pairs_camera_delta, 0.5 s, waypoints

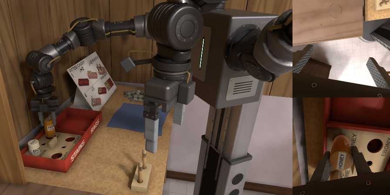R -442 113 1071, -3 91 42, 98 -5 17, 41. L 40 68 483, -3 91 42, 52 -34 78, 110. Base. Camera 683, 3 -91 -42

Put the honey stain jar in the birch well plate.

R: position x=-1 y=+11 z=+4 grip=-39 | L: position x=+0 y=+0 z=+0 | base forward=+0 left=+0 turn_left=+0.0
